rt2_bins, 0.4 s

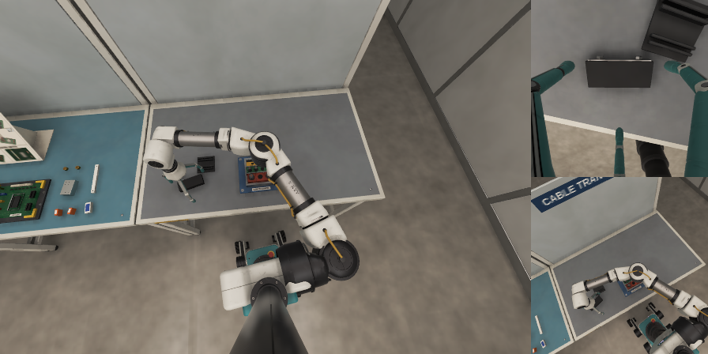R 481 263 53, -1 0 -100, -36 -93 0, 160, tips 0 -86 199, 75 43 200, -75 43 200. Base. Camera 95 -14 945, 35 -8 -93, -23 -97 0

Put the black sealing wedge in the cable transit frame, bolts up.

0 127 128 109 128 127 127 22 128 128 128 128 128 128 128 128 128 128 128 128
